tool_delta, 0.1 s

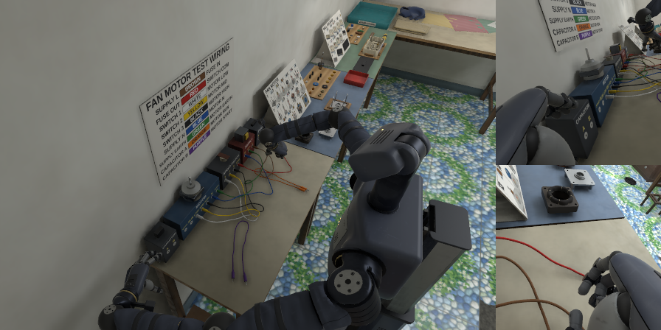R 140 1086 1176, -23 94 24, 92 13 37, 10, tips 18 29 106, 17 65 108, 6 43 74, -10 40 66, -21 39 59. L -283 1014 512, 36 80 48, 13 47 -87, 96, tips 15 12 123, 21 -106 124, 4 -106 125, -13 -107 122, -28 -104 102. Camera 1166, 1 70 71, 100 -1 0

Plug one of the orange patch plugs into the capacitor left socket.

R479505496490498513501t500500500i500500500m500500500r500500500l500500500 L500500500
